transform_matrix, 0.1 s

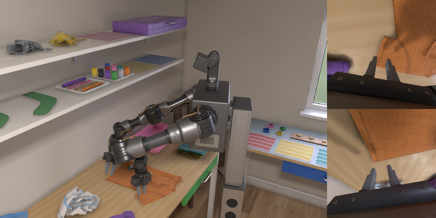R 646 16 55, 12 41 -90, -96 26 0, 31. L 393 154 53, 0 0 -100, -64 -77 0, 25. Base. Camera -11 1496 1152, 19 -90 -38, -98 -21 2
right matrix: -0.236 -0.965 0.115 0.646 -0.874 0.263 0.410 0.016 -0.426 -0.004 -0.905 0.055; gripper: 0.031
left matrix: 0.770 -0.638 -0.004 0.393 -0.638 -0.770 -0.001 0.154 -0.003 0.003 -1.000 0.053; gripper: 0.025
base: 0.000 0.000 0.000

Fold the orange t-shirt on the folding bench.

right matrix: -0.236 -0.965 0.114 0.645 -0.874 0.262 0.409 0.021 -0.425 -0.004 -0.905 0.032
left matrix: 0.770 -0.638 -0.002 0.390 -0.638 -0.770 -0.002 0.154 -0.001 0.003 -1.000 0.029
